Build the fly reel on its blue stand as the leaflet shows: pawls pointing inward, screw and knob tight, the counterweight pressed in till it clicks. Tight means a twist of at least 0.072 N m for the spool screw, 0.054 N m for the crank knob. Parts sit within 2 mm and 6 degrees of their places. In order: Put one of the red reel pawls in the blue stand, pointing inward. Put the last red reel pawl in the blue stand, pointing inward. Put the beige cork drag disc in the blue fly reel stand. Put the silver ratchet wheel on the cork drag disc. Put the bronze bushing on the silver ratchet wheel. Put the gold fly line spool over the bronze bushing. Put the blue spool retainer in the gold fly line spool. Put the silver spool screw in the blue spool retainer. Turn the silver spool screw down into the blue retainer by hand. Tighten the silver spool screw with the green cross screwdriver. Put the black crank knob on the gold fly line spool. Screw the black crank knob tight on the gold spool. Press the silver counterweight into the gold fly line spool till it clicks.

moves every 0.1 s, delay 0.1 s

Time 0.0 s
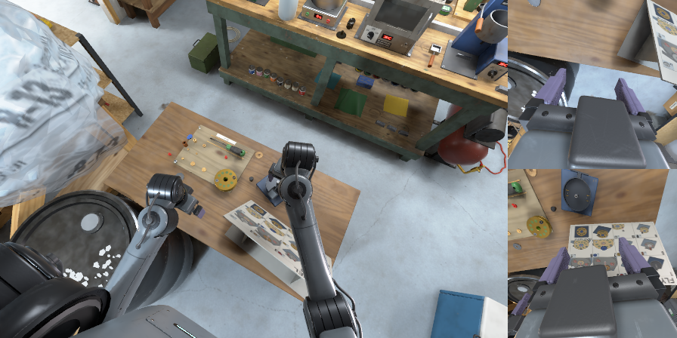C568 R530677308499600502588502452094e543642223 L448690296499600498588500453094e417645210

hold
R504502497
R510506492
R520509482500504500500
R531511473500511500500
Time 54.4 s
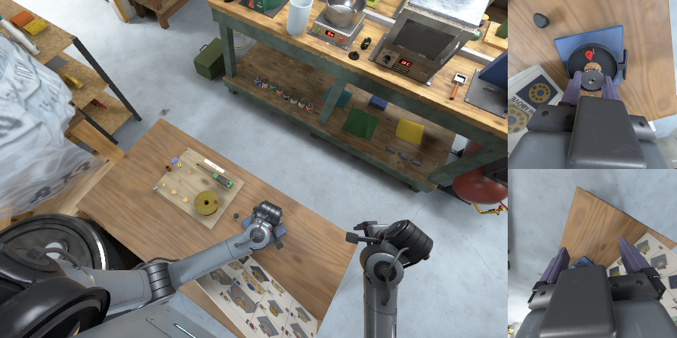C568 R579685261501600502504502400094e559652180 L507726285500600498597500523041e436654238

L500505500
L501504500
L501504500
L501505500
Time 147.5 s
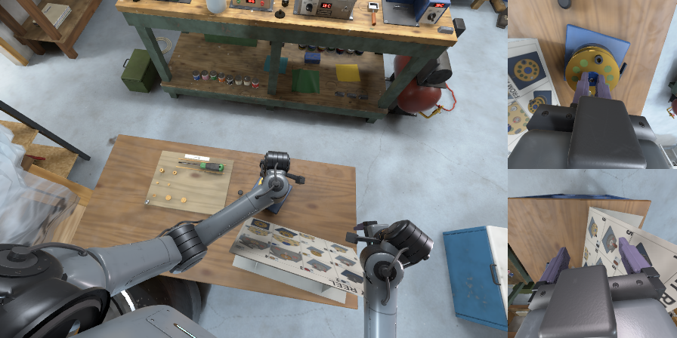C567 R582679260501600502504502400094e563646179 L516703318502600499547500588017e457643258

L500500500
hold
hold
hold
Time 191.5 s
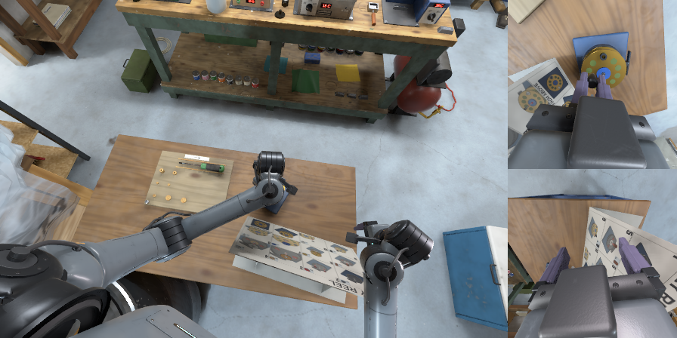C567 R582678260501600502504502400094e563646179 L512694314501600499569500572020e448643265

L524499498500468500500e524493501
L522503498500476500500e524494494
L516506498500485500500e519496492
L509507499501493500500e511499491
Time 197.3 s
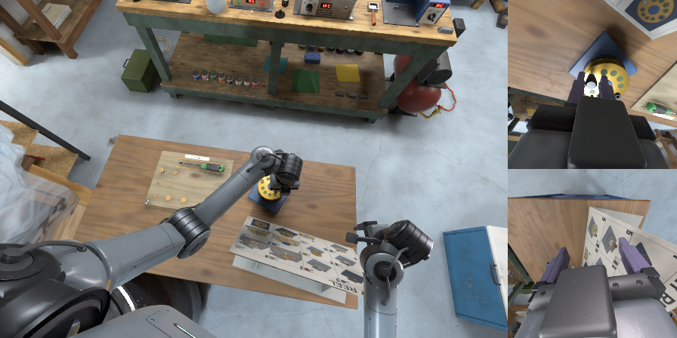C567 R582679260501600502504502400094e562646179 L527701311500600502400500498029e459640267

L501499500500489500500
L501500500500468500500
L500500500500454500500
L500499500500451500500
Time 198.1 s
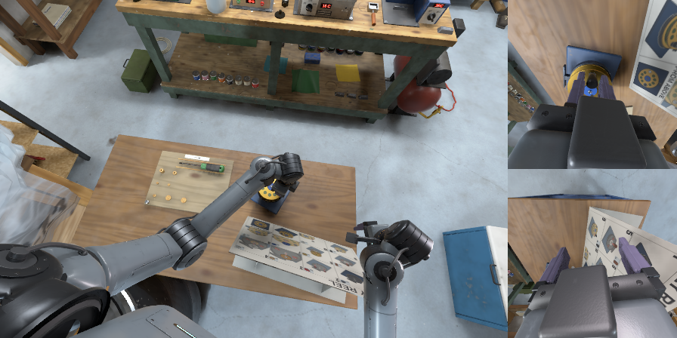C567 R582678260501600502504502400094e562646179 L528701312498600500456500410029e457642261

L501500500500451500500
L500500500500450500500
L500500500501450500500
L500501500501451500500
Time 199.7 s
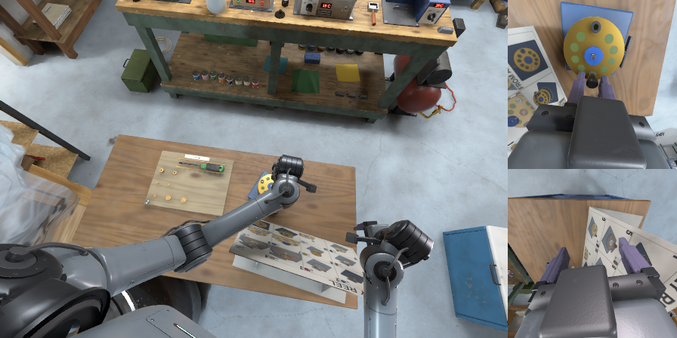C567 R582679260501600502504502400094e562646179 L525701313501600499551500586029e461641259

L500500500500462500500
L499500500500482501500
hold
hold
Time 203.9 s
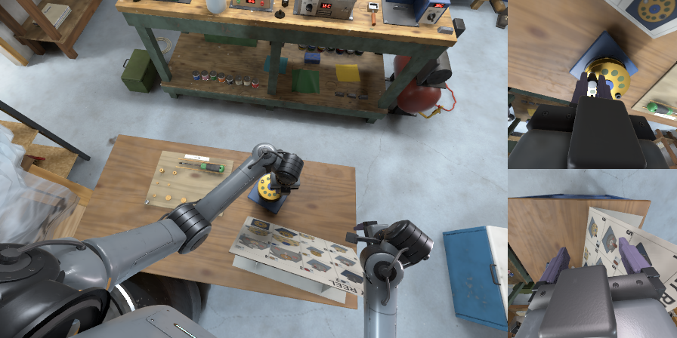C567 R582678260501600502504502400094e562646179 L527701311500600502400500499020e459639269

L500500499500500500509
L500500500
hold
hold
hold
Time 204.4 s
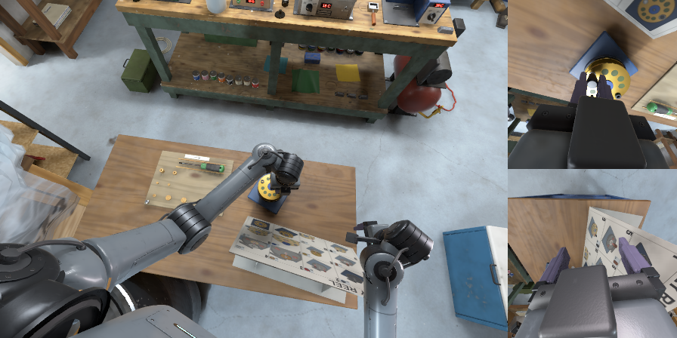C567 R582678260501600502504502400094e562646179 L527701311500600502400500499028e459639269

L500500500500496500500
L500500500500478500500
L500500499500460500500
L500500499500452500500
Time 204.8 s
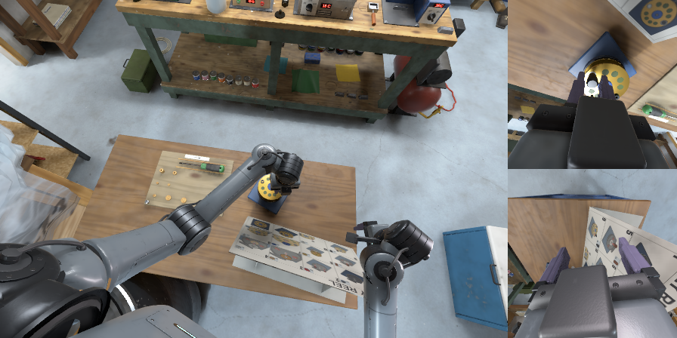C567 R582678260501600502504502400094e562646179 L527701311500600502401500484029e459639268

L500500500500450500500
L500500500500450500500
L500500500500450500500
L501500500500450500500
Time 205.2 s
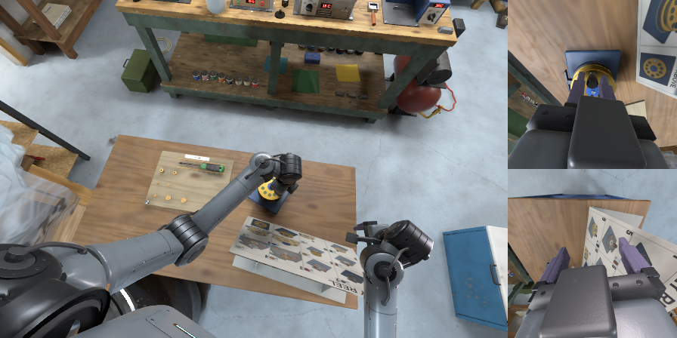C567 R582678260501600502504502400094e562646179 L528701312499600501439500421029e457642262

L500499500500450500500
L500499500500450500500
L500500499501451500500
L500500500501451500500
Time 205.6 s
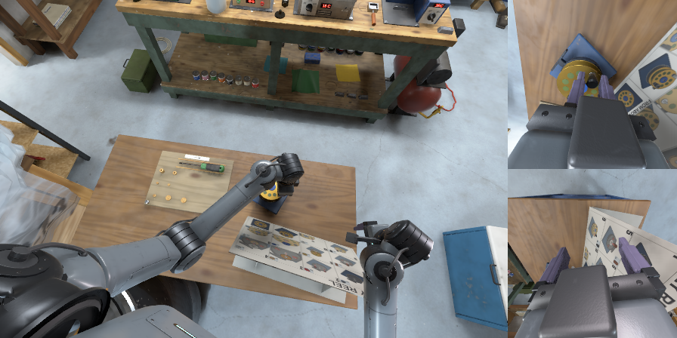C567 R582678260501600502504502400094e562646179 L528701313499600499512499401029e456643259

L500500500500450500500
L500500500500450500500
L500500500500451500500
L500500500500451500500
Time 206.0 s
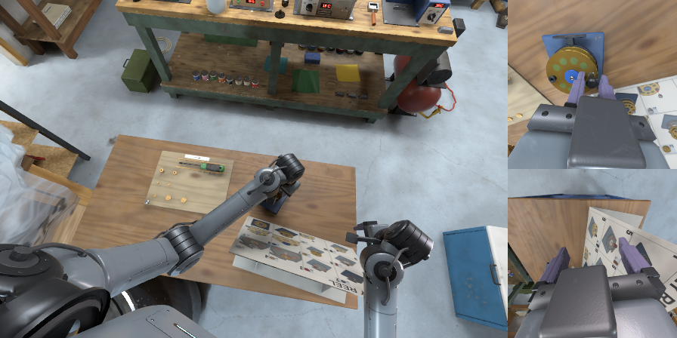C567 R582678260501600502504502400094e562646179 L527700314499600499577500437029e455644257

L500500499500450500500
L500500500500450500500
L500500500500450500500
L500500500500451500500
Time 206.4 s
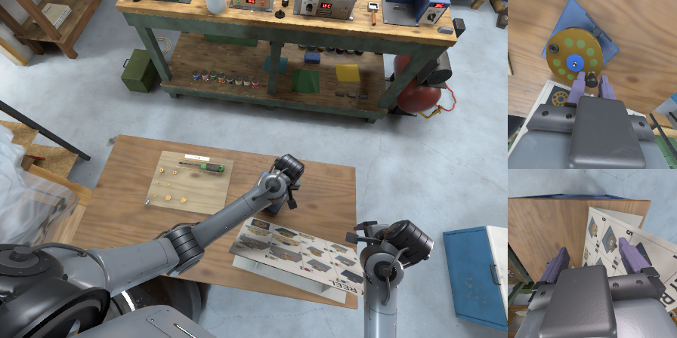C567 R582678260501600502504502400094e562646179 L526701314501600498600500508029e456643257

L500500500500451500500
L500499501500450501500
L501499501500450501500
L501499500500451500500
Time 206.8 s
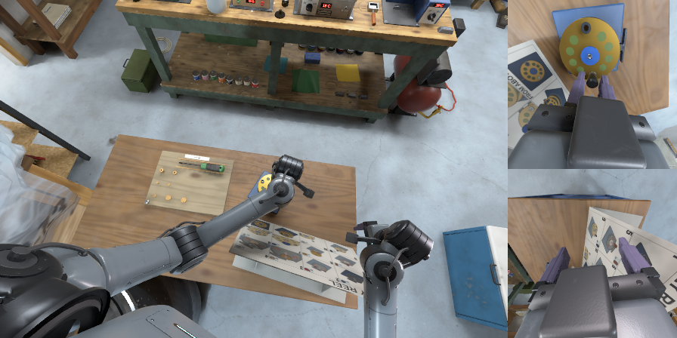C567 R582678260501600502504502400094e563646179 L525701313501600499566500575029e458642258

L500500499500454500500
L499500500500472500500
L500500500500491500500
hold
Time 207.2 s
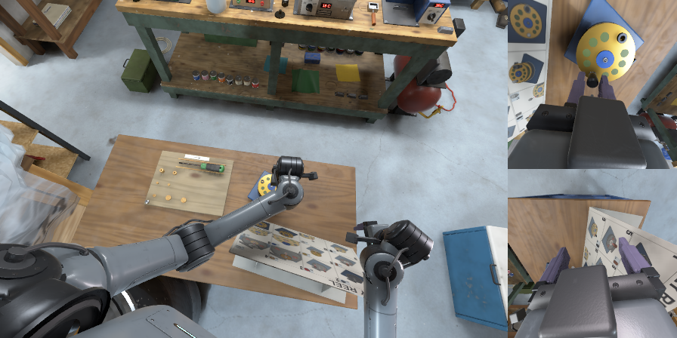C567 R582678260501600502504502400094e563646179 L525700312502600500510500600029e462641259

L500500500
L500500500500500500472
hold
L500500500
hold
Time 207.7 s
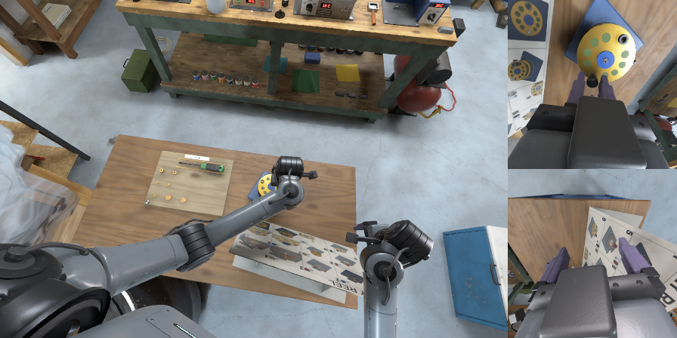C567 R582678260501600502504502400094e562646179 L525700312502600500508500600029e463641259

hold
hold
L500500500501504500500
L500500500501522500500
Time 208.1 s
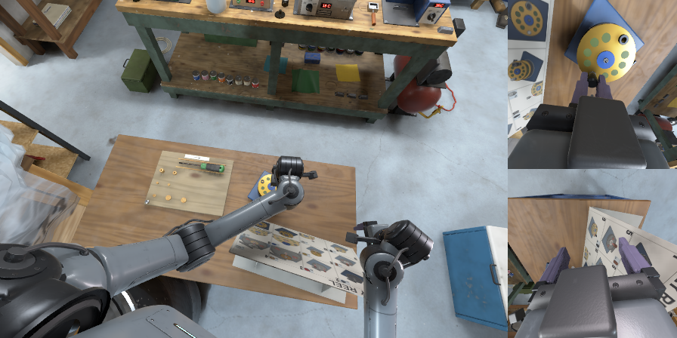C567 R582678260501600502504502400094e562646179 L525700312502600500509500600020e463641259

L500499500500540500500
L500499501500548500500
L499500501500550500500
L499500501500550500500
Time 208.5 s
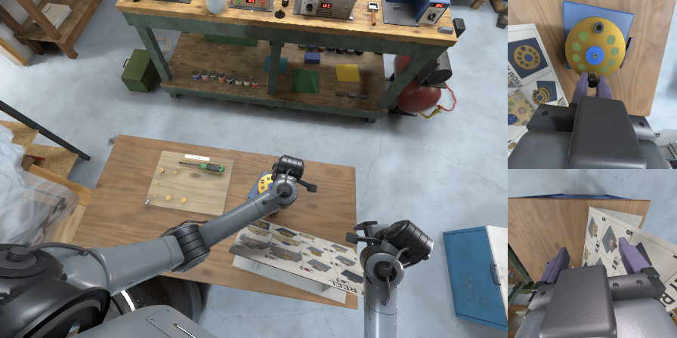C567 R582678260501600502504502400094e562646179 L525700313501600499564500577020e459642258

L500500501500550500500
L500500501500550500500
L500500501500550500500
L500500501500549500500
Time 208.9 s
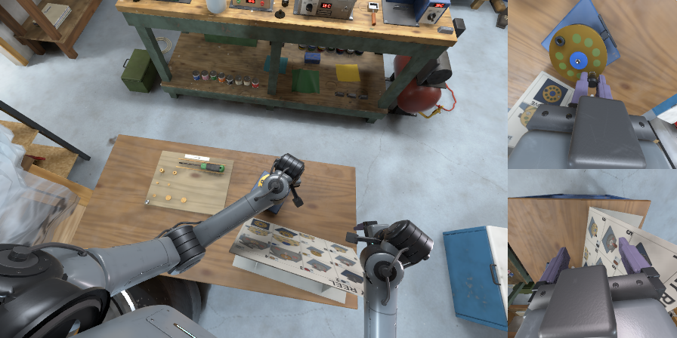C567 R582678260501600502504502400094e562646179 L526700314500600498599500510020e456643258

L501500501500549500500
L501500501500550500500
L501500500500550500500
L501500500500550499500
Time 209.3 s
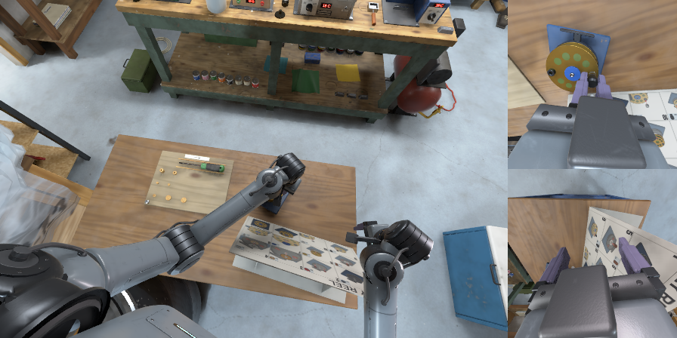C567 R582678260501600502504502400094e562646179 L527700314499600499579500438020e455643258

L501500500500549499500
L501500499500550500500
L502501499500550500500
L502500499499550500500
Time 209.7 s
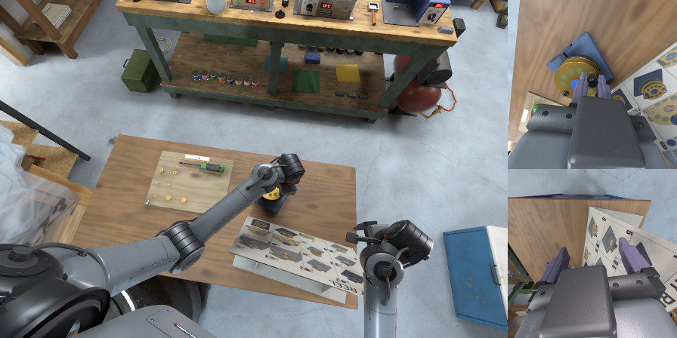C567 R582679260501600502504502400094e563646179 L528700313498600500514501401020e455643259

L502500499499549500500
L502500499500549500500
L502500499499550499500
L502501499499550499500
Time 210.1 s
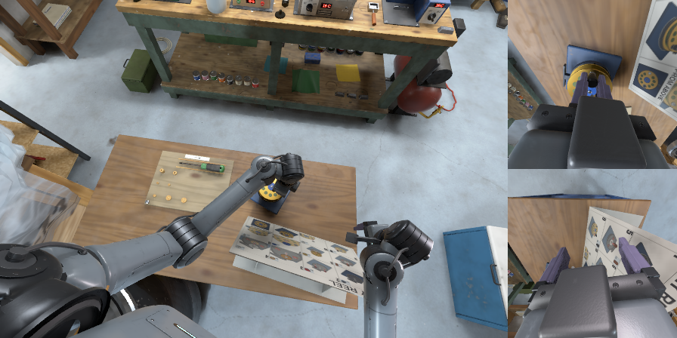C567 R582679260501600502504502400094e563646179 L529701312498600501442500419020e457642261

L502501499500550500500
L502501499500550500500
L501501499499546500500
L501501499499528499500
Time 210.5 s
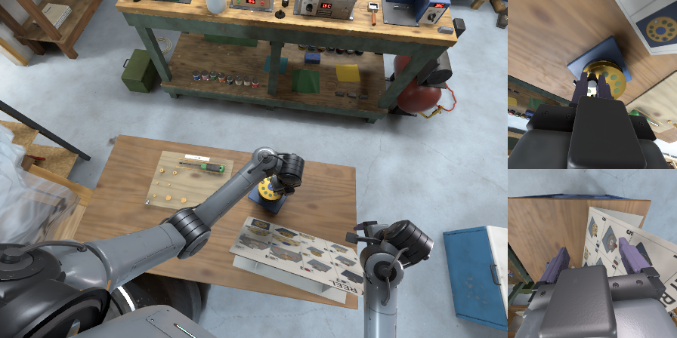C567 R582679260501600502504502400094e563646179 L528701311499600502402499482020e459640267

L501501499499510499500
hold
hold
L501501499500499500514
L501501499500499500509
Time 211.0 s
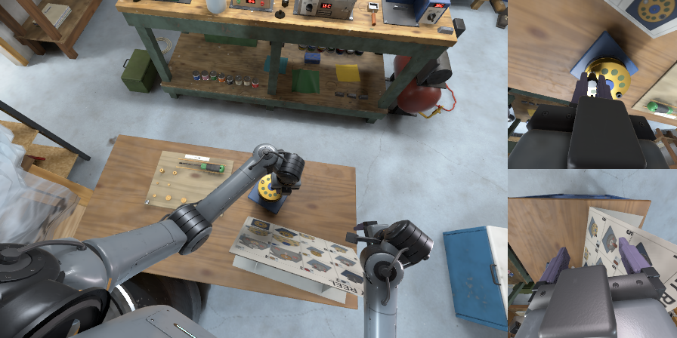C567 R582679260501600502504502400094e563646179 L528701311500600502400500499020e460638269

hold
hold
hold
hold
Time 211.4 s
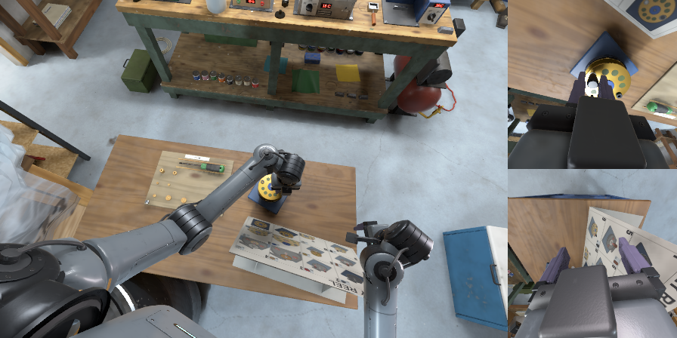C567 R582678260501600502504502400094e562646179 L528701311499600502400499499033e460638269

L499500500500496500500
L500499500500478500500
L500499499500460500500
L500500499500452500500
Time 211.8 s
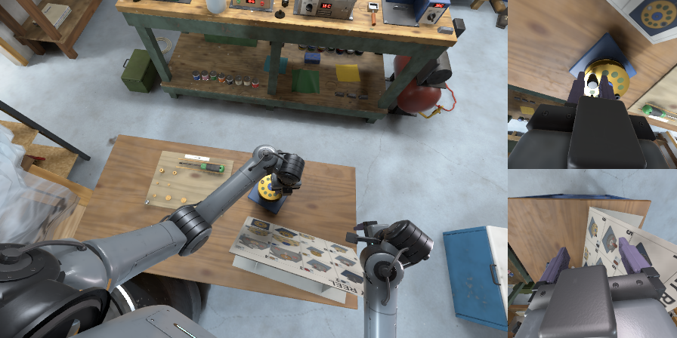C567 R582678260501600502504502400094e562646179 L528701311499600502401500484029e460639267

L500500500500450500500
L500500500501450500500
L500500500501450500500
L499500500500450500500
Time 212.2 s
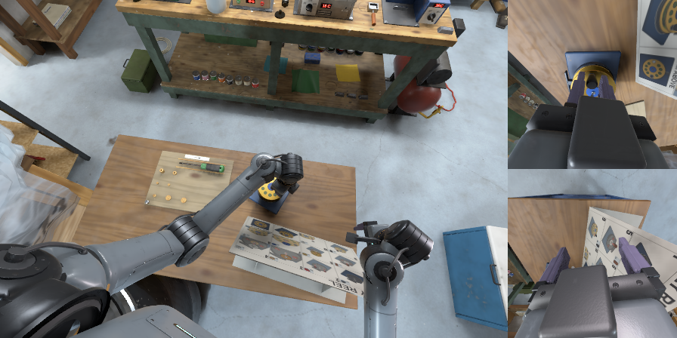C567 R582678260501600502504502400094e562646179 L529701312498600501439500421029e458642262

L499499500500451500500
L500500500500451500500
L500500500501450500500
L500500500501450500500
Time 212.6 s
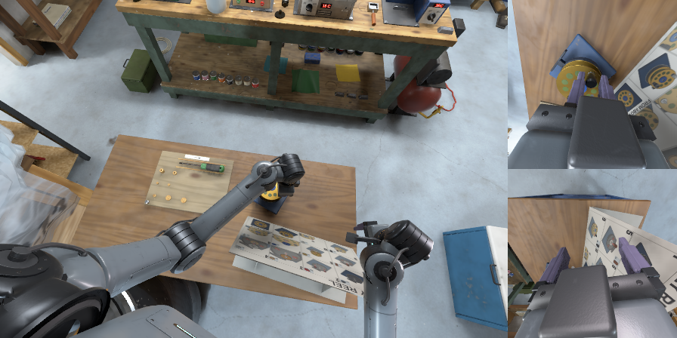C567 R582678260501600502504502400094e562646179 L528701313498600499511499401029e456643258

L499500500500450500500
L499500500500451500500
L500500500500451500500
L500500500500450500500
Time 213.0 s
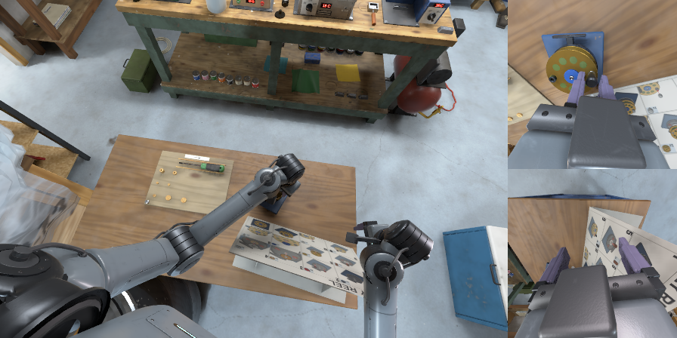C567 R582678260501600502504502400094e562646179 L527700314499600498577500436029e455644257

L501500499500450500500
L500500500500450500500
L500500500500450500500
L500500500500451501500
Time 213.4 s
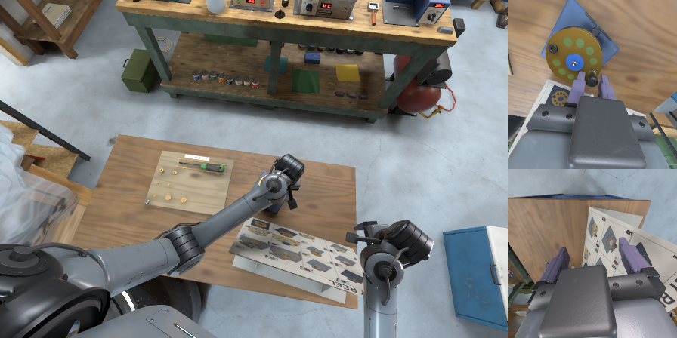C567 R582678260501600502504502400094e562646179 L526701314501600498600499508029e456643257

L501500500500451501500
L501499500501450500500
L500499500501450500500
L500500500500451500500
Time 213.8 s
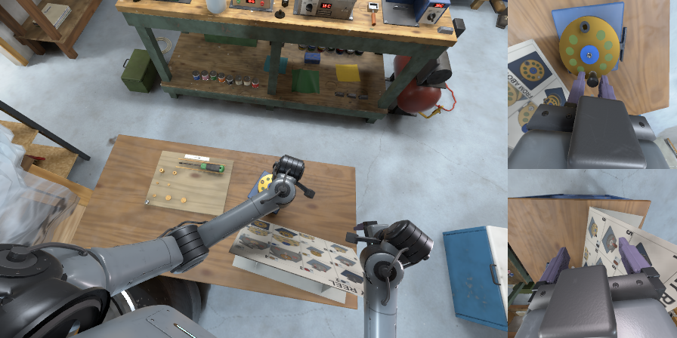C567 R582678260501600502504502400094e562646179 L526700313501600499566500575029e459642258

L500500501500454500500
L500500500500472500500
L500500500500491500500
hold
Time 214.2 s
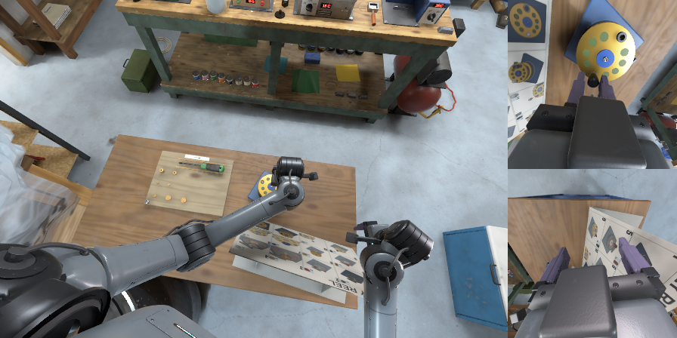C567 R582678260501600502504502400094e562646179 L526700312502600500510500600029e463641259

hold
L500500500500500501472
hold
hold
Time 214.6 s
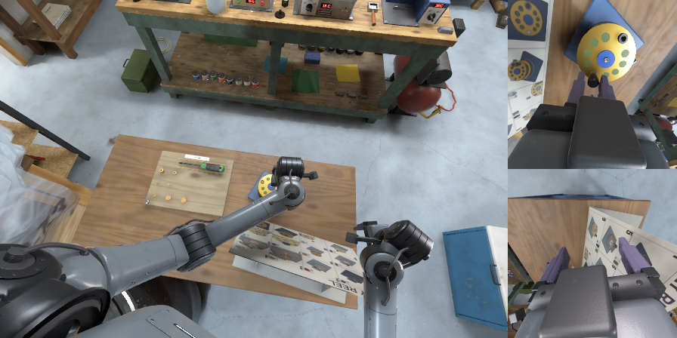C567 R582678260501600502504502400094e562646179 L525700312501600500508500600029e463640259

hold
hold
hold
L500500500500504500500
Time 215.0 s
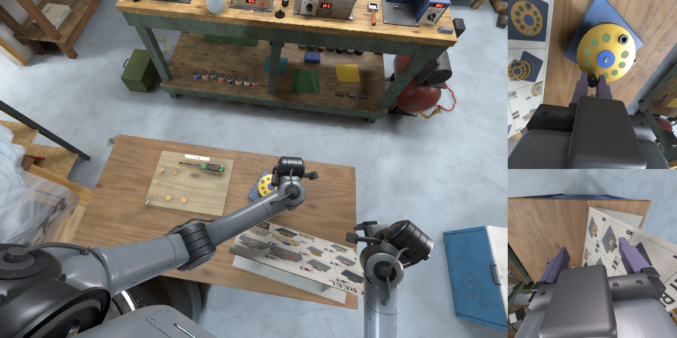C567 R582678260501600502504502400094e562646179 L525700312501600500508500600020e463640259

L500500500500522500500
L500500500500540500500
L500500500500548499500
L500500500500550499500
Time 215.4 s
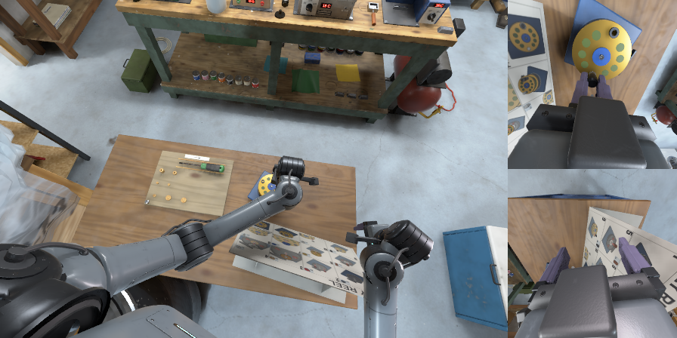C567 R582678260501600502504502400094e562646179 L525700312501600500540500592020e461641259

L500500500500550500500
L501500500500550500500
L500500500500550500500
L500500500500549500500
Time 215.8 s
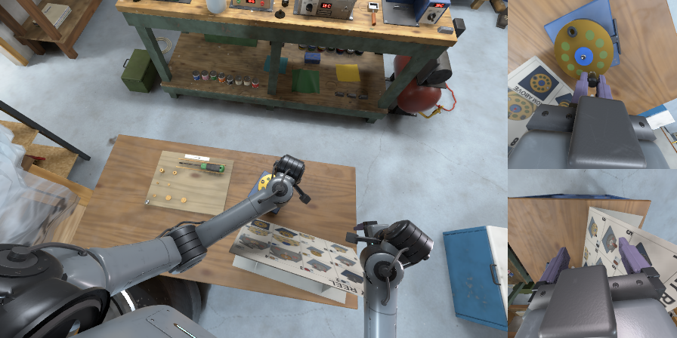C567 R582678260501600502504502400094e562646179 L526700313500600499592500538020e457643258

L500500501500549500500
L501500501500550500500
L501500501500550500500
L500500500499550500500
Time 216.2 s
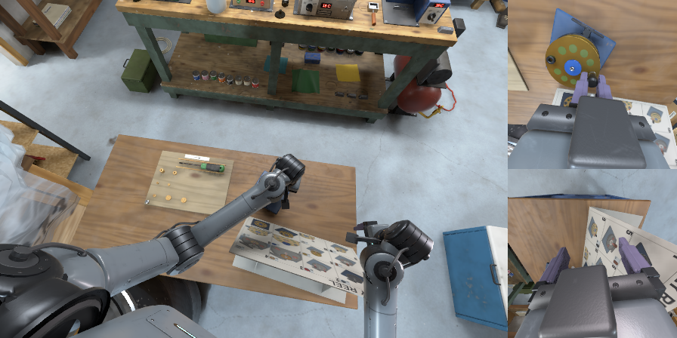C567 R582678260501600502504502400094e562646179 L527700314499600499593500463020e455644258

L501500500499550500500
L501500500500549500500
L501500500500550499500
L501500500500550499500
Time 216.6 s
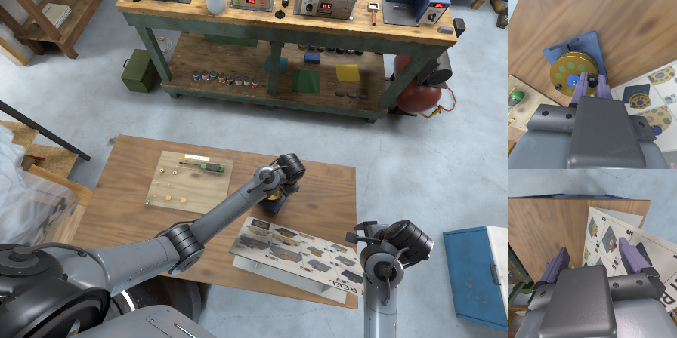C567 R582678260501600502504502400094e563646179 L528700314498600500542500409020e455643258

L501500500500550500500
L501500500500550500500
L501500499499549500500
L501501499499549500500
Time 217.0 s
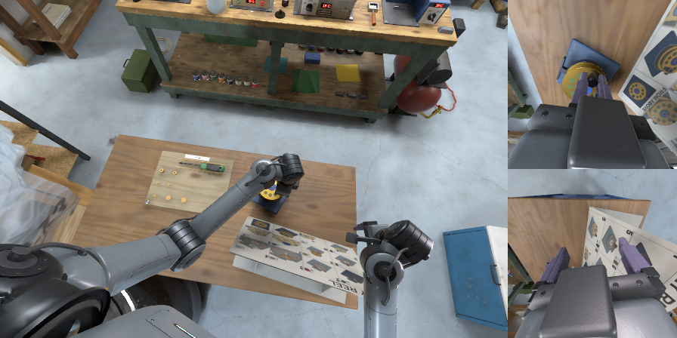C567 R582679260501600502504502400094e563646179 L528700313499600501466501406020e456643260

L501501499500550500500
L501500499500550500500e507494515
L501500499499550500500
L501500500499546500500
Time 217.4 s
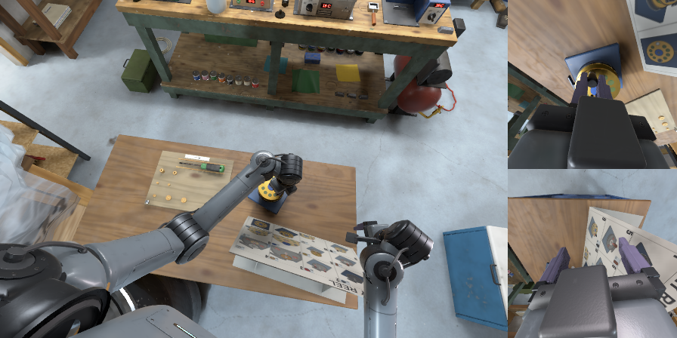C567 R582679260501600502504502400094e563646179 L528701311499600502410500456020e459641265

L501501500500528500500
hold
hold
L500500499499500499514
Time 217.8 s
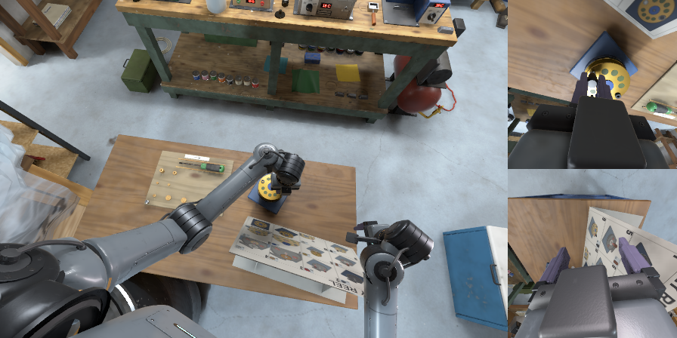C567 R582678260501600502504502400094e563646179 L527700311499600502400499499020e460638269

L500500499499500499509
hold
hold
L500500501500496500500
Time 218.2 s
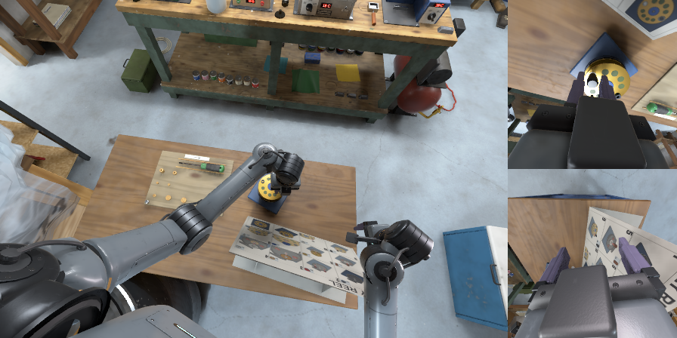C567 R582678260501600502504502400094e563646179 L528700311500600501400500499034e460638269

L500500501500478500500
L500500500500460500500
L500501499500452500500
L500500499501450500500
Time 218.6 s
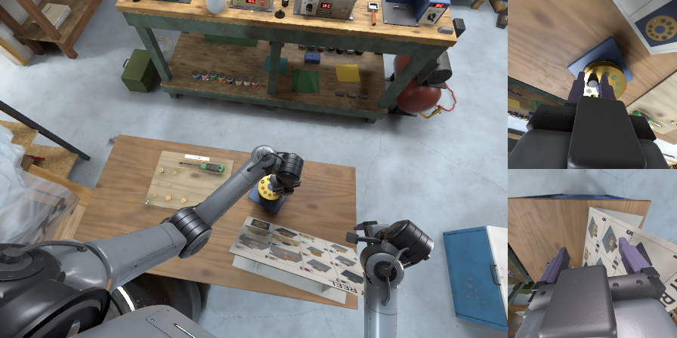C567 R582678260501600502504502400094e563646179 L528700311500600501406500467029e459640266

L500500500501450500500
L500501500500450500500
L500500500500451500500
L500499500500451500500
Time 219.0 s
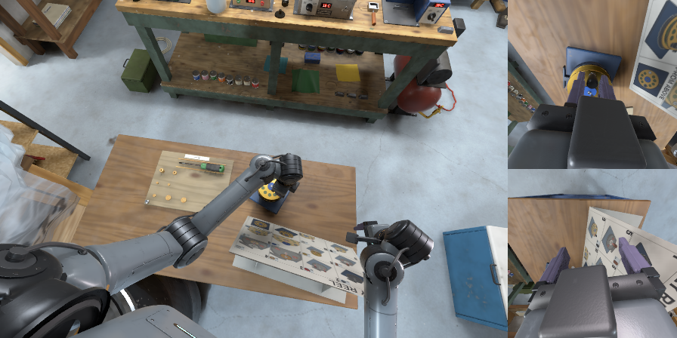C567 R582678260501600502504502400094e563646179 L529701312499600501456500410029e457642261

L500500500500450500500
L500500500500450500500
L500500500500451500500
L500500500500451500500
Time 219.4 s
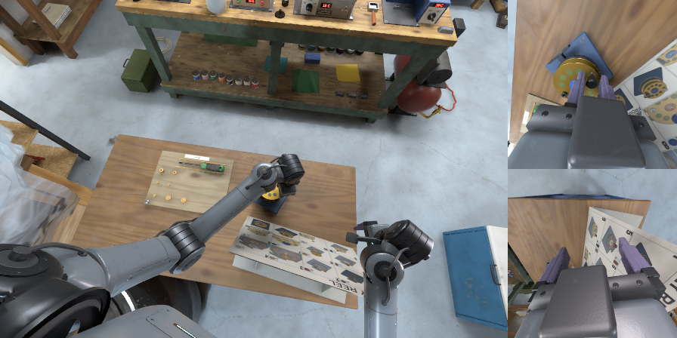C567 R582678260501600502504502400094e563646179 L528701313499600499530500405029e455643258

L500500500500450501500
L500500500500450501500
L500501500501450500500
L500501500501451500500
